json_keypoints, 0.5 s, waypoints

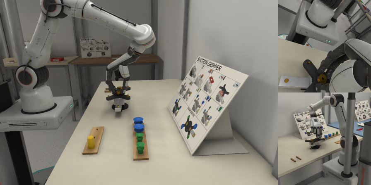R 486 -39 958, 0 1 -100, -91 42 0, 23, tips 21 45 177, 34 89 178, 8 89 177, -14 59 80, -31 59 72. Base. Camera 559 -977 1253, 3 95 -31, 100 -4 -2
{"arm": {"points": [485.6, -39.9, 1077.5, 505.6, -47.8, 957.5, 466.6, -29.8, 957.5], "thumb": [20.9, 44.8, 176.7], "index": [33.7, 89.4, 177.8], "middle": [8.4, 88.7, 177.3], "ring": [-14.1, 58.8, 79.8], "little": [-31.1, 59.1, 72.1]}, "base": [0.0, 0.0, 0.000]}

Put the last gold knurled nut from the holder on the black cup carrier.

{"arm": {"points": [486.1, -37.1, 1077.8, 506.9, -21.1, 957.9, 465.9, -52.3, 957.7], "thumb": [21.0, 39.2, 176.7], "index": [33.7, 92.4, 177.8], "middle": [8.4, 92.6, 177.3], "ring": [-14.0, 57.4, 91.1], "little": [-30.4, 56.5, 81.3]}, "base": [0.1, 0.0, 0.000]}
